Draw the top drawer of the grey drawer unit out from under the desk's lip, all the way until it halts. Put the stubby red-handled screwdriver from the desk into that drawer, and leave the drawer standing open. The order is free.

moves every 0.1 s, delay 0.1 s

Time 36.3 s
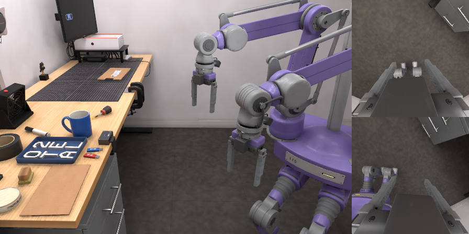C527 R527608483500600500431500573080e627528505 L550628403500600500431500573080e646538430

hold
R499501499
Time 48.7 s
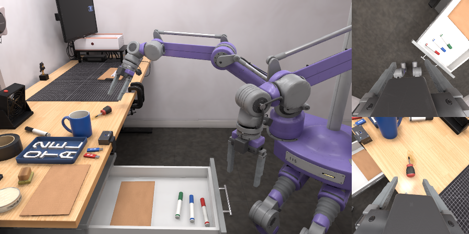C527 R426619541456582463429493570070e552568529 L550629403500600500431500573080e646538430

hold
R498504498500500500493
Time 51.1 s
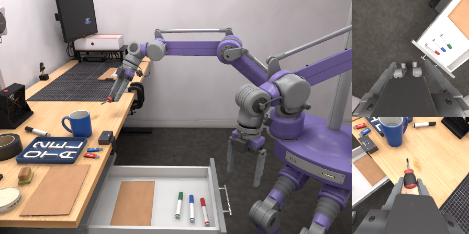C527 R430616529454582465432493573037e556560522 L550629403500600500431500573080e646538430

R536502461
R536504461500498499500
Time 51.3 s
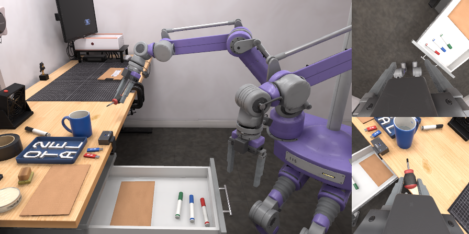C527 R438616520454581465432493573037e564551516 L550629403500600500431500573080e646538430

R536505461500497499500
R535505461
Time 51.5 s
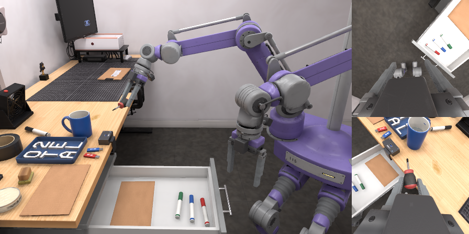C527 R446617512455582464431493572037e571544512 L550629403500600500431500573080e646538430

R535505461500498500500
R535507461500497500500
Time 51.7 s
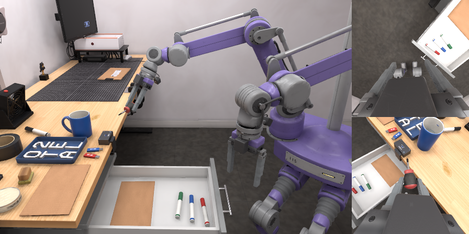C527 R453618503455582464430493571037e578540508 L550629403500600500431500573080e646538430

R533510461
R531514461499498499500
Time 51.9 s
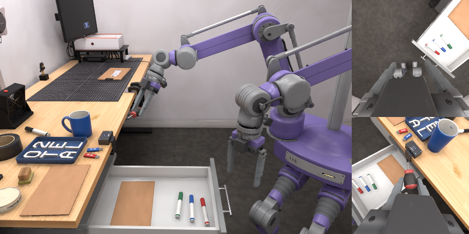C527 R461620494456582463428492569037e585537505 L550629403500600500431500573080e646538430

R530519461500497499500
R528523462500497500500
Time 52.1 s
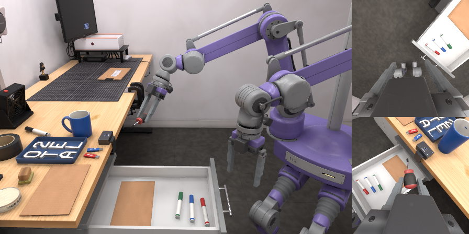C527 R468624486457582462427493568037e590535503 L550629403500600500431500573080e646538430

R525527463500497500500
R522531465500497500500
